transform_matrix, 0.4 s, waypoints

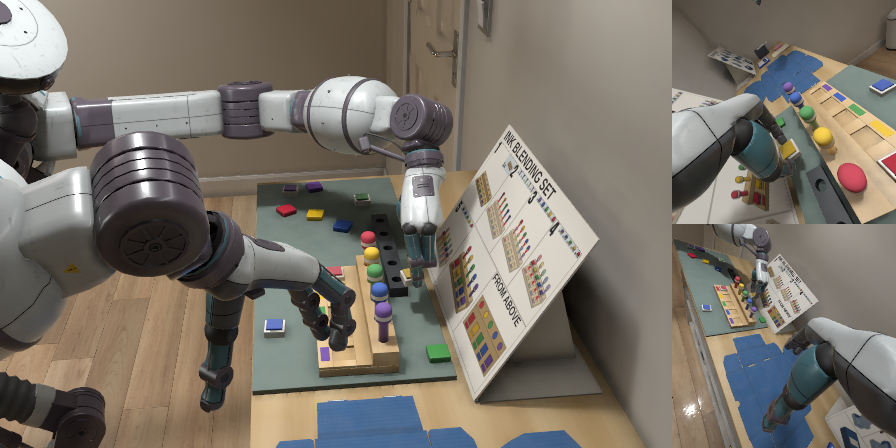R 499 -637 291, 0 0 -100, 87 50 0, 119, tips 21 -14 152, 30 130 154, 6 130 155. L 793 -199 85, -1 -6 -100, 19 98 -6, 17, tips 21 -31 153, 23 -82 155, 9 -55 85. Base. Camera 443 -1235 763, 18 86 -48, 98 -22 -3
right matrix: -0.499 0.867 -0.001 0.499 0.867 0.499 -0.001 -0.637 -0.001 -0.001 -1.000 0.291; gripper: 0.119; thumb: 0.021 -0.014 0.152; index: 0.030 0.130 0.154; middle: 0.006 0.130 0.155
left matrix: -0.982 0.188 -0.005 0.793 0.188 0.980 -0.057 -0.199 -0.006 -0.057 -0.998 0.085; gripper: 0.017; thumb: 0.021 -0.031 0.153; index: 0.023 -0.082 0.155; middle: 0.009 -0.055 0.085
base: 0.000 0.000 0.000

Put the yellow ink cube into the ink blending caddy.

right thumb: 0.021 -0.013 0.152
left matrix: -0.967 0.253 0.028 0.737 0.252 0.967 -0.038 -0.177 -0.037 -0.030 -0.999 0.156; gripper: 0.002; thumb: 0.022 -0.036 0.153; index: 0.024 -0.078 0.154
